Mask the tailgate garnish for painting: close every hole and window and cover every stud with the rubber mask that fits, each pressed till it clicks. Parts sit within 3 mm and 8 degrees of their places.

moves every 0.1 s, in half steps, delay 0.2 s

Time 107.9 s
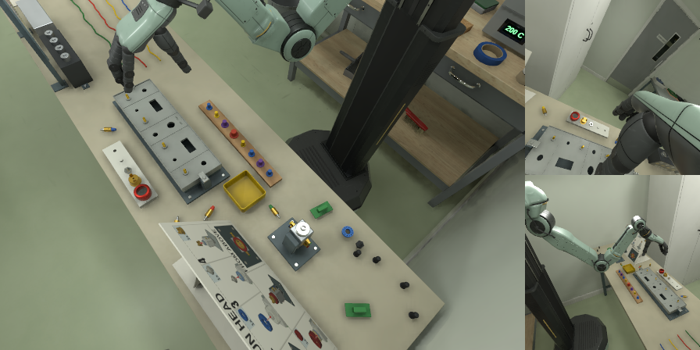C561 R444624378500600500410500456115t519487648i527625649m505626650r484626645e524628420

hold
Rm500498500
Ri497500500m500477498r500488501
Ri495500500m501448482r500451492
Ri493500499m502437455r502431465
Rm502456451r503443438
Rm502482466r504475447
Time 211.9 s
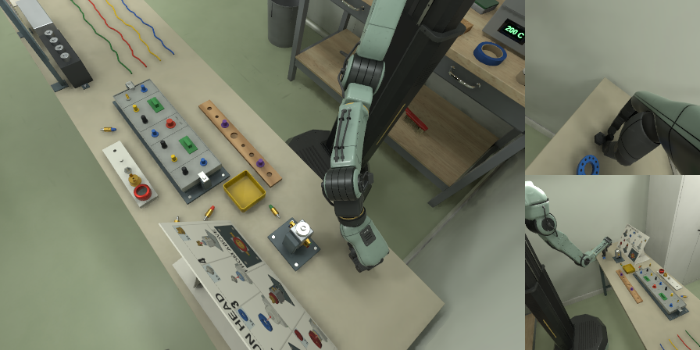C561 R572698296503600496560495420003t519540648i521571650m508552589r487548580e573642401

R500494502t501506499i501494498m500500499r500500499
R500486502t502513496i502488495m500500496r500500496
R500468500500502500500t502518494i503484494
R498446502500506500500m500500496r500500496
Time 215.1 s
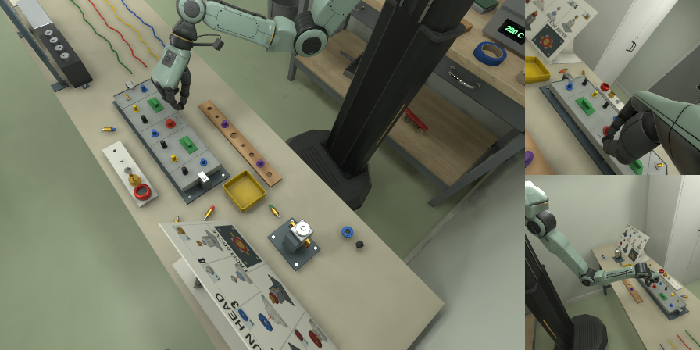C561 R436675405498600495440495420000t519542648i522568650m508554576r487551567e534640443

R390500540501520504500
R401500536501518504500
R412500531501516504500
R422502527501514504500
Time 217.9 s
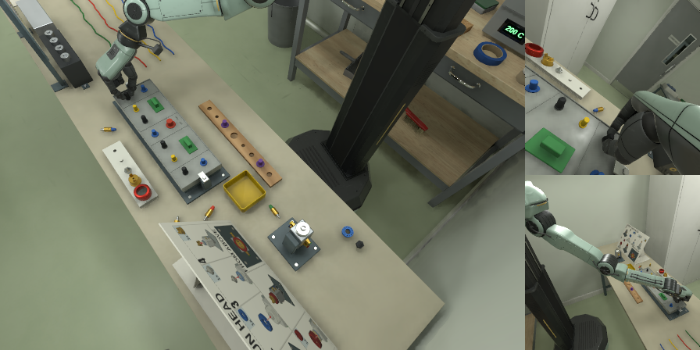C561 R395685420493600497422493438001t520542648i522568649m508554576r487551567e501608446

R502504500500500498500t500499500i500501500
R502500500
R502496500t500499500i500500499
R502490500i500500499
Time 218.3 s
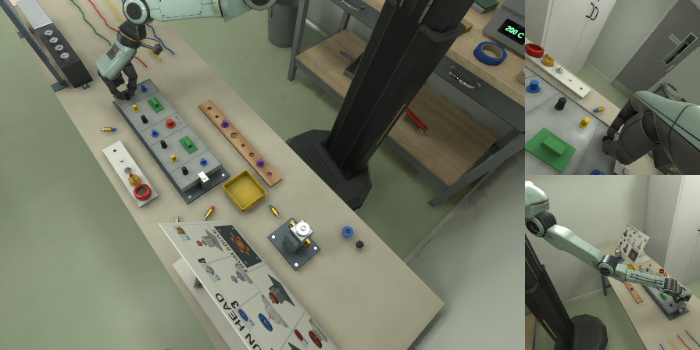C561 R395685420494600496422493438003t520540648i521570650m508554576r487551567e502610446

R500470500t500495500i499504500m500500501r500500501
R502448500t500491500i498511500m500500502r500498506
R506428501t500489500i498514500m500498508r500497508
R511418502t500488500i499512500m500499505r500497508
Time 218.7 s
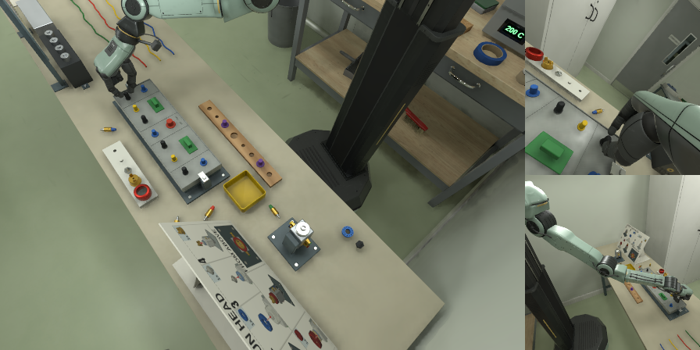C561 R395678420494600496422493438011t520535648i521576650m508554577r487551569e504613446

R521420502t500490500i499510500m499499508r500499506
R536434505m499500507r500500504
R544444508i500503500
R553454510
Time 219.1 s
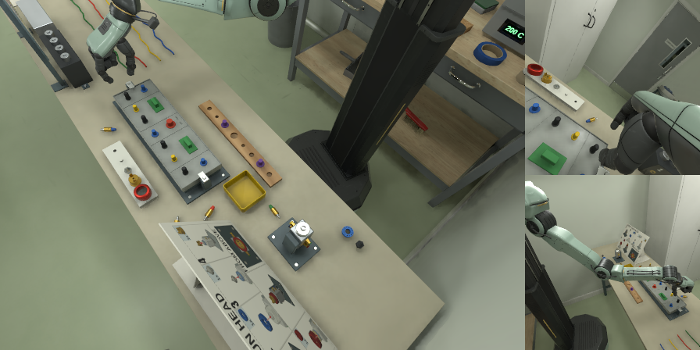C561 R399663421494600497422493438028t519523648i519589650m508552585r487548578e507617446

R568470513m500500501
R574484514
R563494512m500500501
R544500508
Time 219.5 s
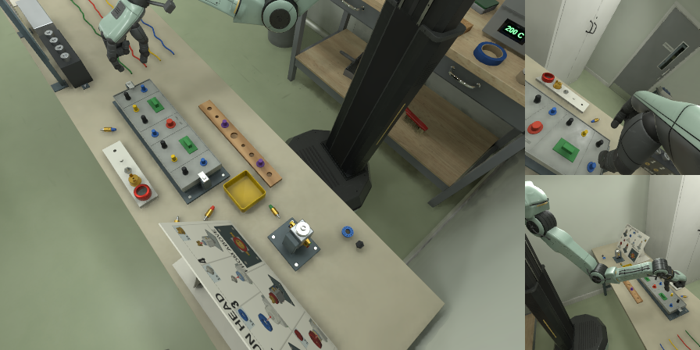C561 R412654423493600497422493438031t519522648i520591650m508552589r487548579e516626447

R521502504
R504502501r500500501
hold
hold
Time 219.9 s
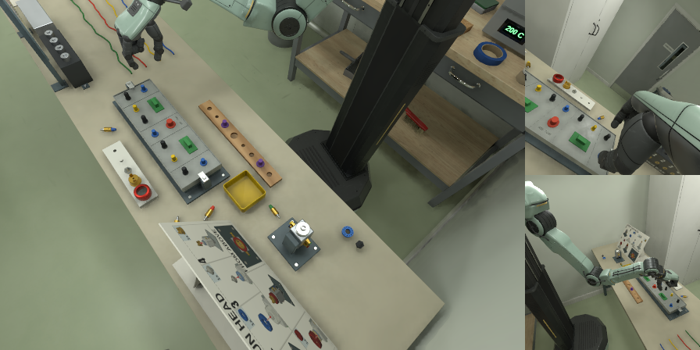C561 R420654424494600496422493438031t519521648i520591650m508552589r487548579e523632448

hold
hold
hold
hold
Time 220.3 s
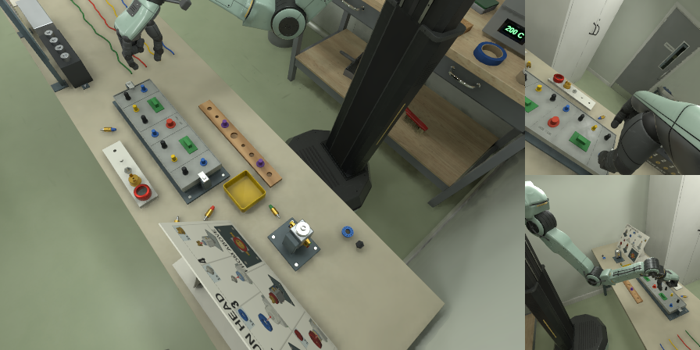C561 R420654424494600496422493438031t519521648i520591650m508552589r487548580e523632448

hold
hold
hold
hold
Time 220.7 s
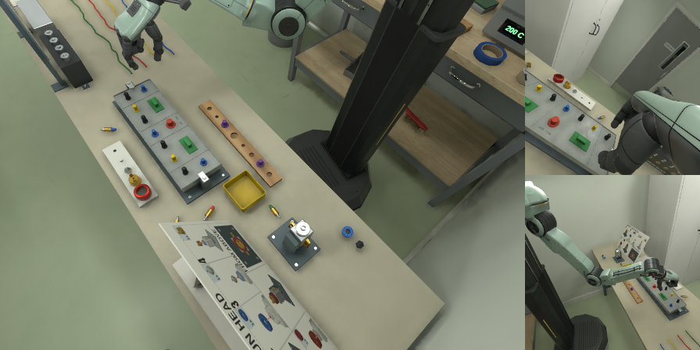C561 R420654424494600496422493438031t519521648i520591650m508552589r487548580e523632448

hold
hold
hold
hold
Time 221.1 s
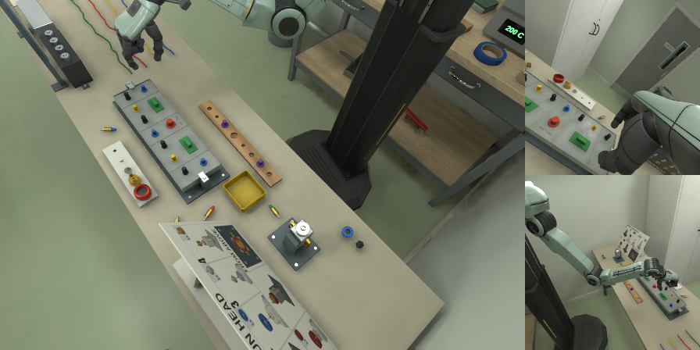C561 R420654424494600496422493438031t519521648i520591650m508552589r487548580e523632448

done
